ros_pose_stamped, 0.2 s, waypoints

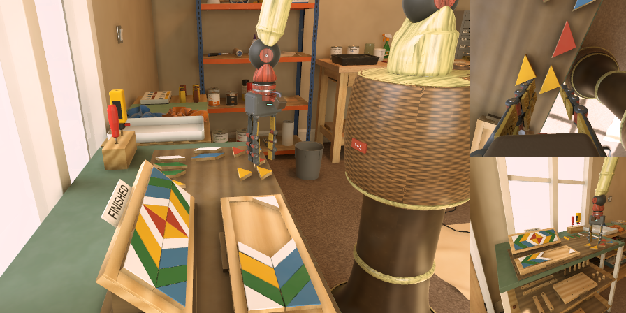R 448 -106 79, 0 1 -100, -98 -17 0, 46. Base. Camera 837 759 445, -31 -88 -37, -94 34 -1
pose: {position: {x: 0.4482, y: -0.1056, z: 0.0793}, orientation: {x: -0.766, y: 0.642, z: 0.001, w: 0.004}}
gripper: {position: 0.0462}
base: {forward: 0.0000, left: 0.0000, turn_left: 0.000}

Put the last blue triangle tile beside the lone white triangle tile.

pose: {position: {x: 0.4304, y: -0.1607, z: 0.0789}, orientation: {x: -0.729, y: 0.685, z: 0.000, w: 0.000}}
base: {forward: 0.0000, left: 0.0001, turn_left: 0.000}
